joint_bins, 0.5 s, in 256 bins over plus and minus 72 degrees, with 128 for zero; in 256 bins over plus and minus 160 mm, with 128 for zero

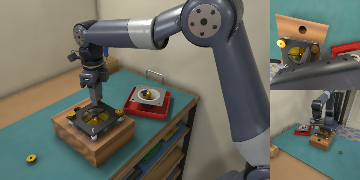R joints -14 38 61 0 81 159, 569 132 122, -1 0 -100, 57 -82 0, 32. Torso joints 430. Camera 67 421 511, 62 -58 -53, -68 -73 0

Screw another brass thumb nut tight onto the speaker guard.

128 128 129 128 128 62 75 128
